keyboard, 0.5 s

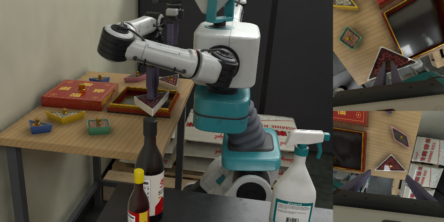R 38 365 1808, 0 100 0, 18 0 98, 128. L -37 454 1346, 0 100 -1, 48 0 88, 14. Base. Camera 562, 1 36 93, 100 -3 0

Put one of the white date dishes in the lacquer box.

L> d11 r2 w47 q1 x14
